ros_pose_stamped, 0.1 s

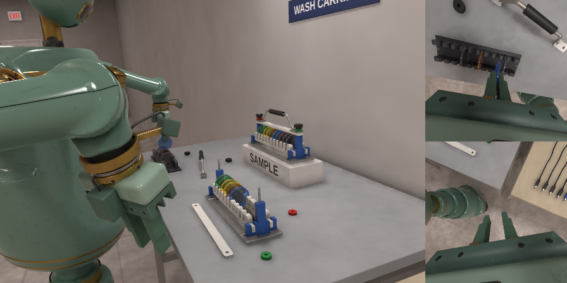R 329 -317 202, 14 27 -95, 88 -48 0, 26. L 118 606 126, 0 0 -100, 43 -90 0, 4. Base. Camera 466 -705 434, -11 96 -24, 99 9 -8
right_pose: {position: {x: 0.3286, y: -0.3169, z: 0.2023}, orientation: {x: -0.850, y: -0.505, z: -0.131, w: 0.079}}
right_gripper: {position: 0.0257}
left_pose: {position: {x: 0.1176, y: 0.6059, z: 0.1264}, orientation: {x: 0.976, y: 0.220, z: -0.001, w: 0.000}}
left_gripper: {position: 0.0039}
base: {forward: 0.0000, left: 0.0000, turn_left: 0.000}

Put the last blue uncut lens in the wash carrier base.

right_pose: {position: {x: 0.3288, y: -0.3172, z: 0.2023}, orientation: {x: -0.850, y: -0.505, z: -0.131, w: 0.079}}
left_pose: {position: {x: 0.1278, y: 0.5967, z: 0.1548}, orientation: {x: 0.976, y: 0.220, z: -0.001, w: 0.000}}
left_gripper: {position: 0.0000}
